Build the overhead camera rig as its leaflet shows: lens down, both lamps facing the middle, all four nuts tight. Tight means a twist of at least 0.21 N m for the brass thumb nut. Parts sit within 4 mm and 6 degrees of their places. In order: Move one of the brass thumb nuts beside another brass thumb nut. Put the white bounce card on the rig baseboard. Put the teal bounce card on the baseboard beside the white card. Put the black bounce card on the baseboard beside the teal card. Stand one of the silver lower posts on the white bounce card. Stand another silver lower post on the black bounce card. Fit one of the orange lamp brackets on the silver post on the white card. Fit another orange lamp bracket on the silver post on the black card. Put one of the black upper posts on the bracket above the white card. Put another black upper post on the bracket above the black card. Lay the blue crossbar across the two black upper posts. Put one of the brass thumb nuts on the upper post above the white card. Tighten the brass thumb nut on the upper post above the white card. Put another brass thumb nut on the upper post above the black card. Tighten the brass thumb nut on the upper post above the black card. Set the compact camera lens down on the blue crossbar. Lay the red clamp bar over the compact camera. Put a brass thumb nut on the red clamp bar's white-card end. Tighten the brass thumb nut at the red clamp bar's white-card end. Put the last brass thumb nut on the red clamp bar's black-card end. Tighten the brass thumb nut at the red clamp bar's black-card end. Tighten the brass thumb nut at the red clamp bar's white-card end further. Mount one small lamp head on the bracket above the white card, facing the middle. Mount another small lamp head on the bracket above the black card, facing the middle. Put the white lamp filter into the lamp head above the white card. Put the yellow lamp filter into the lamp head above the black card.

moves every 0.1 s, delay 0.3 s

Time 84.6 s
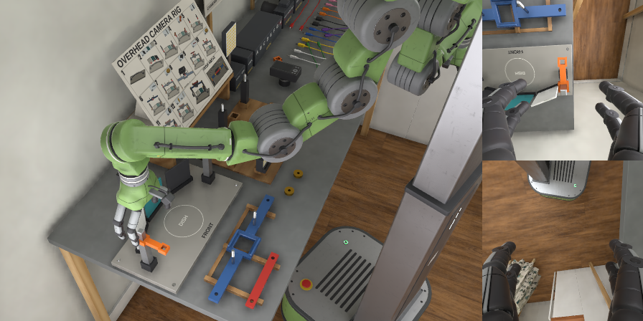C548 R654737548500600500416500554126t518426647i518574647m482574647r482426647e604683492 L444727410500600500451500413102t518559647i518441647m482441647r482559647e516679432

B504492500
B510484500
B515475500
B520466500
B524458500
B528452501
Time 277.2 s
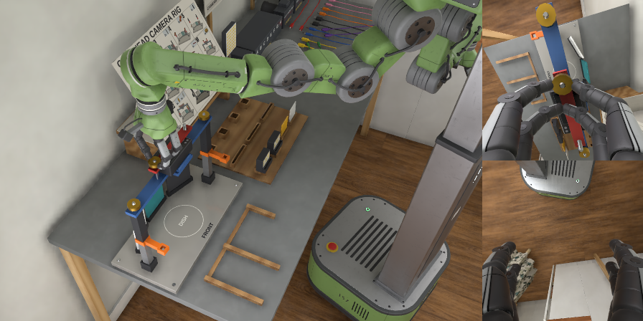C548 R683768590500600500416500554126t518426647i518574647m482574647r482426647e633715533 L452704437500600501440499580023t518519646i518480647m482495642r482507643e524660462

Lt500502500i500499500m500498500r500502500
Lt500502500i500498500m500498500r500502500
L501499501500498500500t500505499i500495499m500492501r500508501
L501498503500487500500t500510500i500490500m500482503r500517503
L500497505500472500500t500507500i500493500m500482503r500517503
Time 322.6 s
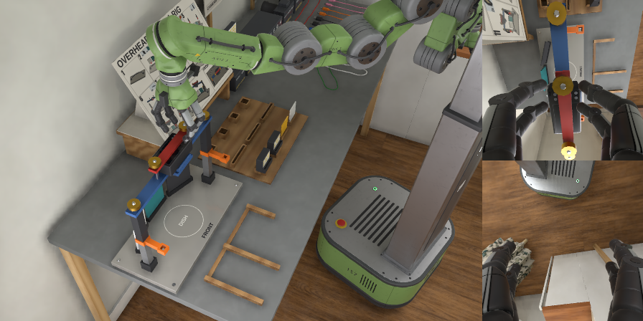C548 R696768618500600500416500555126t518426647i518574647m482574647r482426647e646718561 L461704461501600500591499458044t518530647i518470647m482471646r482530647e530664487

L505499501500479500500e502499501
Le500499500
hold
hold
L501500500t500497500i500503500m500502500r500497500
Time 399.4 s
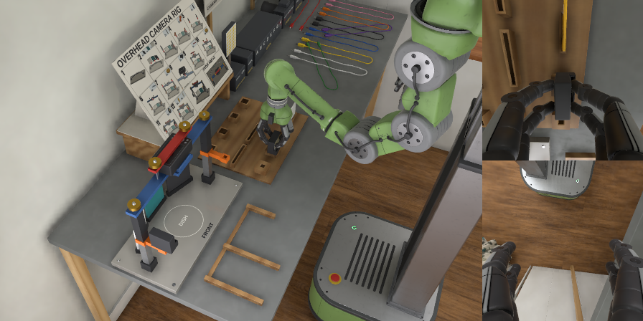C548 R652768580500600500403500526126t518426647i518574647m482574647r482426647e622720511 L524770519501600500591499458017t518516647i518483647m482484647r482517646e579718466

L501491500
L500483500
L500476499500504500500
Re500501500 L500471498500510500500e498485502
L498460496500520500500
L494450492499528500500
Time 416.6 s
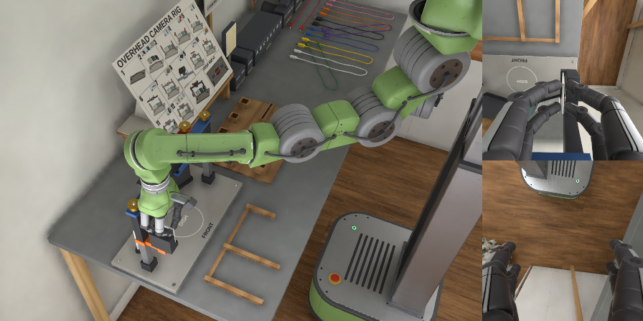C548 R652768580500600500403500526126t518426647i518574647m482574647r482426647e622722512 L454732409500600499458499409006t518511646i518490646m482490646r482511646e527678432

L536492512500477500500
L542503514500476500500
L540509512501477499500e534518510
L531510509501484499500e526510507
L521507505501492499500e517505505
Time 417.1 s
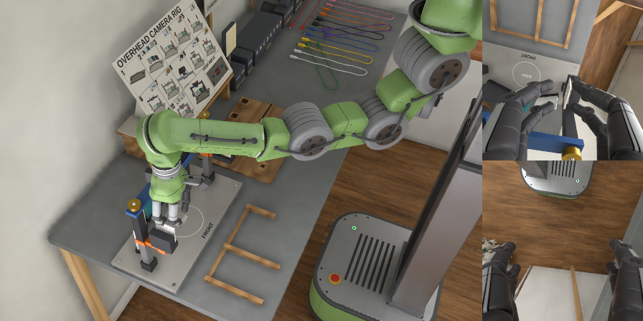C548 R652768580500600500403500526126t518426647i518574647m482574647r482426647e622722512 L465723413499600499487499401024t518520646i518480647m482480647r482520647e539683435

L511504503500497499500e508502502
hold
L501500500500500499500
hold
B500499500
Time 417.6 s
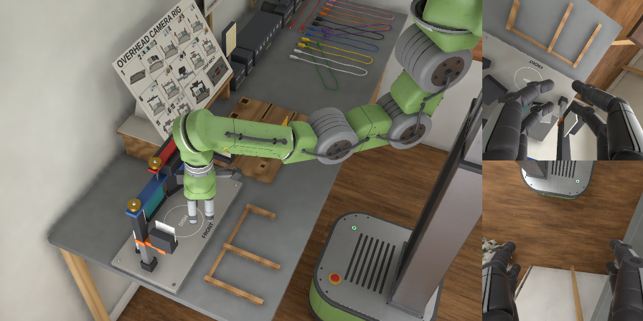C548 R652768580500600500403500526126t518426647i518574647m482574647r482426647e622721511 L476726416499600499506499400024t518520646i518480647m482480647r482520647e547686437

L502498501 B497491500
L502498501 B493476500
B490462500
B489456499
B490460499
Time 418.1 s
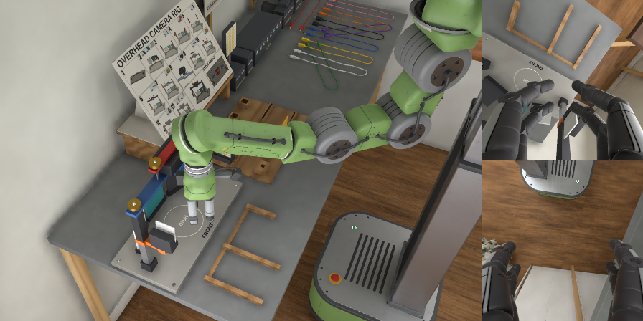C548 R653767581501600500403501526126t518426647i518574647m482574647r482426647e625721515 L477727417500600500506500400024t518520646i518480647m482480647r482520647e550686441

B493473500
hold
hold
hold
hold
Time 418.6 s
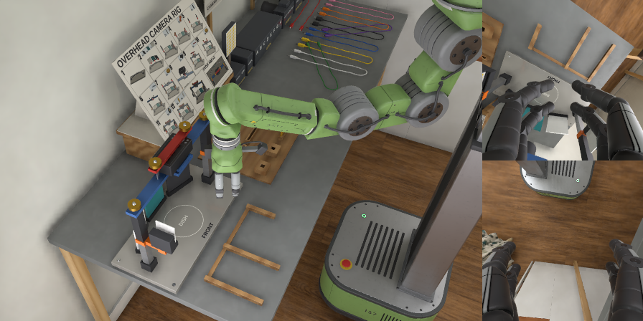C548 R667769599500600499403500526126t518426647i518574647m482574647r482426647e636721528 L492725435499600498506498400024t518520646i518480647m482480647r482520647e560686454

hold
hold
hold
hold
hold
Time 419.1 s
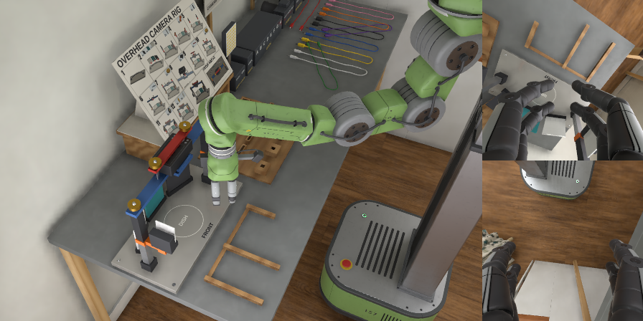C548 R665768596500600500403500526126t518426647i518574647m482574647r482426647e636721528 L489727432500600500506500400024t518520646i518480647m482480647r482520647e560686453

hold
L504500507500498500500
L510499519500495500500
Re500501500 L517498535500491500500e519500516
L522499547500487500500e525500520
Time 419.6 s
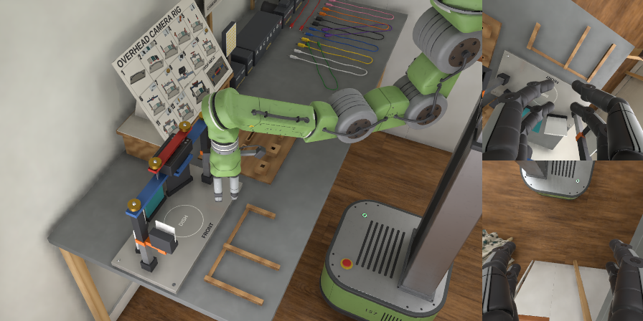C548 R665768596500600500403500526126t518426647i518574647m482574647r482426647e636721527 L489727432500600500506500400024t518520646i518480647m482480647r482520647e561686454

L523502555500485500500e526505522
L522506558500484500500
L522509559501484499500
L523511557501484499500e521511517
L525513556501484499500e522511515
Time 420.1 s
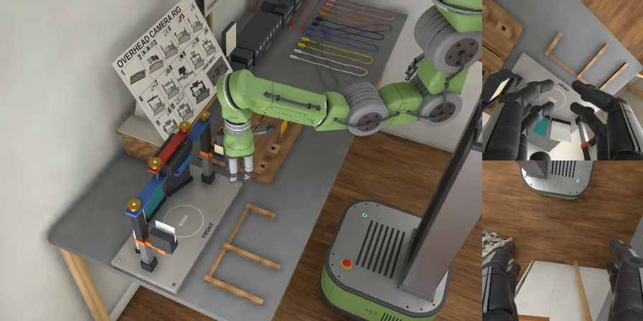C548 R666768596500600500403500526126t518426647i518574647m482574647r482426647e636721527 L497727451499600499524499403024t518520646i518480647m482480647r482520647e570688462

L527515556501483499500e521511514
L527516556501483500500e519511512
L526518555501484500500e517511511
Re500498500 L524520556501484500500
L523522556501484499500
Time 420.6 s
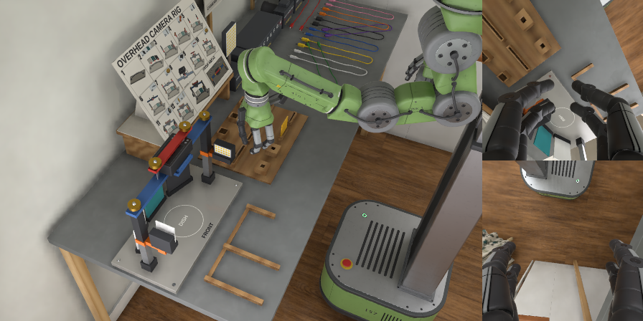C548 R665768596500600500403500526126t518426647i518574647m482574647r482426647e636721527 L510734483500600499553499415024t518520646i518480647m482480647r482520647e583695472

L523524555501484500500
L523527554501484500500
L523528553501483500500
L523529552502484500500
L521527548502485500500
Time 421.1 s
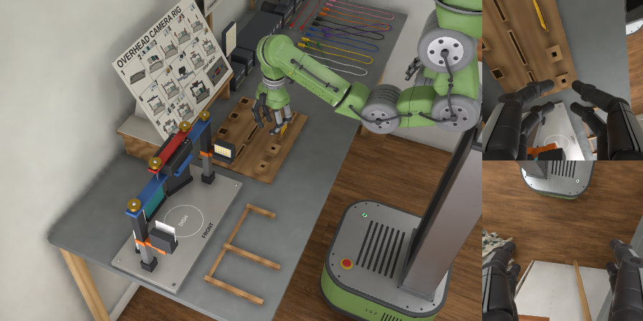C548 R665768596500600500403500526126t518426647i518574647m482574647r482426647e636721527 L522745512500600498575499434024t518520646i518480647m482480647r482520647e587705479

L518524541501487500500
L513517529501491500500
L508510518
L504504508
hold
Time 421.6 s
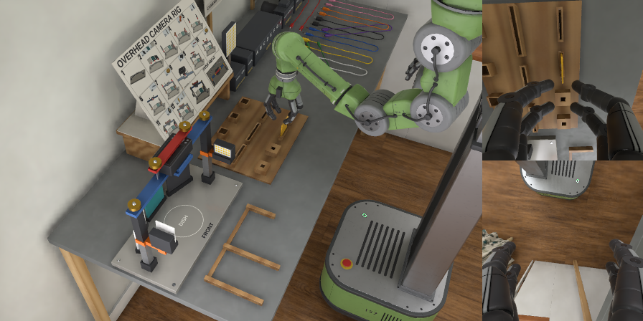C548 R665768596500600500403500526126t518426647i518574647m482574647r482426647e636721527 L532759537501600498590499456024t518520646i518480647m482480647r482520647e587712486

hold
hold
hold
L504508499500499500500
L506516499t500498501i500504500m500503500r500497500
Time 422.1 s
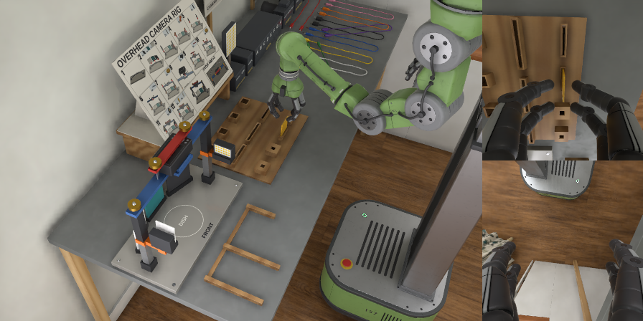C548 R666768596500600500403500526126t518426647i518574647m482574647r482426647e636721527 L533761540501600499591499458024t518520646i518480647m482480647r482520647e587713487

L505519499t500496501i500506500m500506500r500495500
L502516500t500495500i500506500r500495500
L501510500t500494500i500506500m500506500r500495500
Lt500494500i500506500m500506500r500495500
Lt500494500i500506500m500506500r500495500
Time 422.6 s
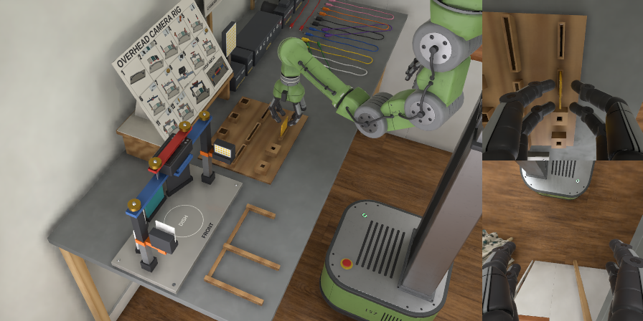C548 R666768596500600500403500526126t518426647i518574647m482574647r482426647e636721527 L534766540501600499591499458019t518518647i518483647m482483647r482517647e588715486

Lt500494500i500506500m500506500r500495500
Lt500494500i500506500m500506500r500494500
Li500502499m500501499r500494499
Lt500496498i500506497m500506497r500496498
Lt500491495i500514493m500514493r500490495
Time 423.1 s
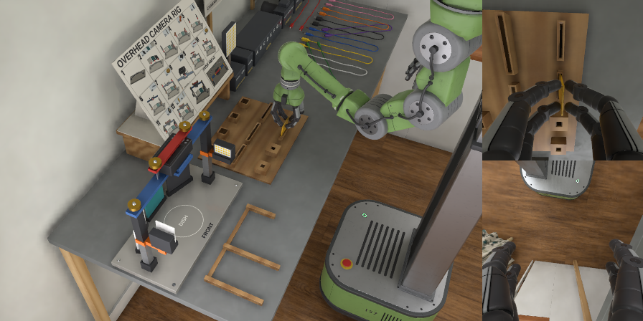C548 R665768596500600500403500526126t518426647i518574647m482574647r482426647e636721527 L534769540501600499591499458002t518509647i518491647m482491647r482510647e588716486

Lt500487492i500521489m500521489r500484491
Lt500486492i500522488m500522488r500482490
L501498499i500521489m500521490
L501492499t500486493m500520490r500483491
L500484498
L497477494500504500500
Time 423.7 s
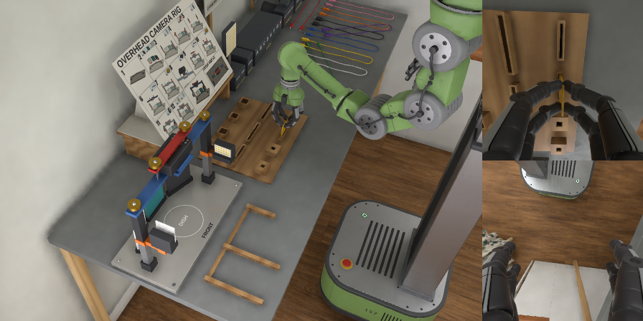C548 R665768596500600500403500526126t518426647i518574647m482574647r482426647e636721527 L534769540501600499591499458000t518506646i518493647m482493646r482507646e589716486

L492474488500509500500
Re500500501 L482475476500515500500e495485495
L472476464500520500500
L466476456500524500500
L463474454499525500500
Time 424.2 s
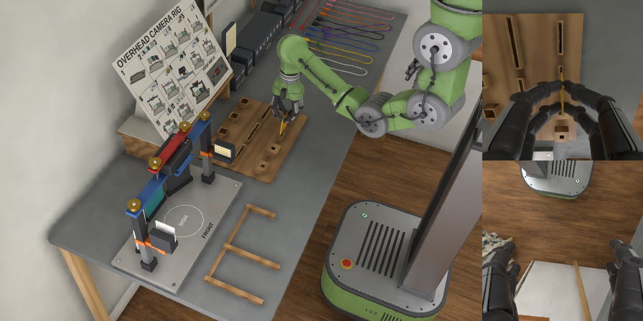C548 R666768596500600500403500526126t518426647i518574647m482574647r482426647e636721527 L532759537500600500587500451000t518506646i518493647m482493646r482507646e587712485

L463472454499525500500
L464468455499525500500
L466464457499525501500
L468460459499525501500
L470457462499525500500
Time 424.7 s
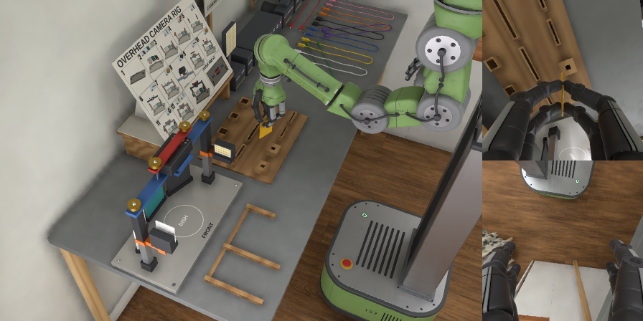C548 R665768596500600500403500526126t518426647i518574647m482574647r482426647e636721527 L514746514501600500558500419000t518506646i518493647m482493646r482507646e580702480

L471453464499525500500
L473451465499525500500
L474451465500525501500
L475455466500524501500
L477464467499523500500
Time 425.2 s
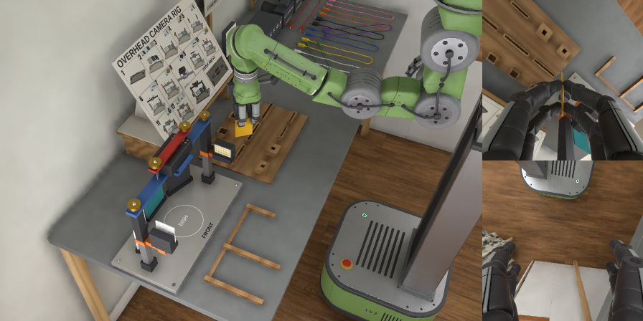C548 R665768596500600500403500526126t518426647i518574647m482574647r482426647e636721527 L499727495500600500522500402000t518506646i518493647m482493646r482507646e570687477

L480487472499520500500
L484511478500517501500
L491533486500517501500
L497541492500517501500
L501537497499512501500
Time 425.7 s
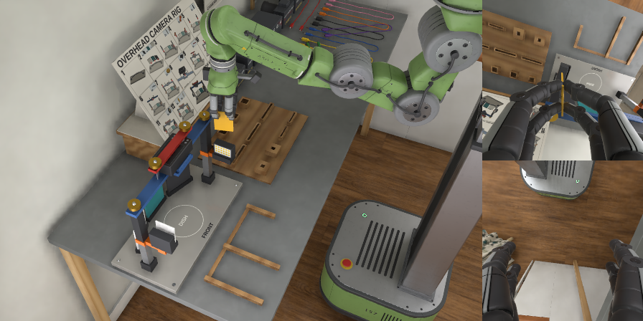C548 R665768596500600500403500526126t518426647i518574647m482574647r482426647e636721527 L486709477501600500477500403000t518506646i518493647m482493646r482507646e558670471

L502525500499506501500
L502512502500503501500
hold
hold
hold
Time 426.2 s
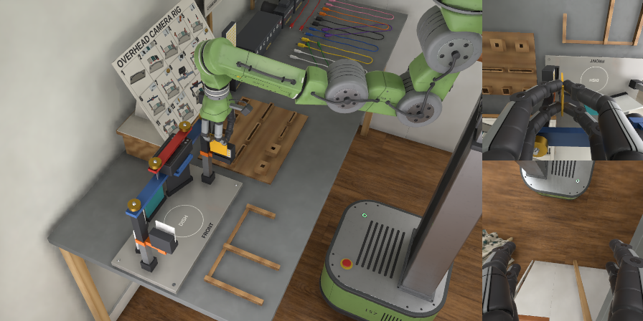C548 R665768596500600500403500526126t518426647i518574647m482574647r482426647e636721527 L484725474500600499458500409000t518506646i518493647m482493646r482507646e559679470

L501499500
hold
L501500501
L503502503
L503502504499501500500
L503502503
L503502503499501501500
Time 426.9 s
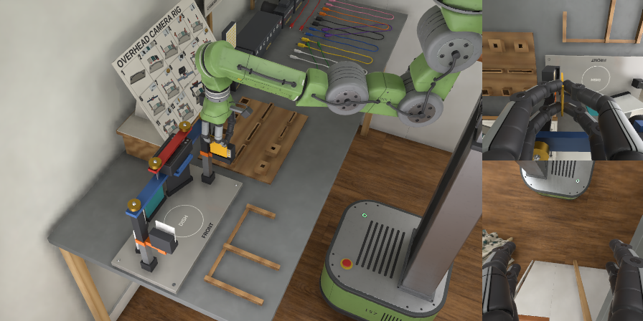C548 R665768596500600500403500526126t518426647i518574647m482574647r482426647e636721527 L484726474500600500457500410000t518506646i518493647m482493646r482507646e559680470

L504503503499501501500
L504504503
L503505502
L502505501500501500500
L501505501
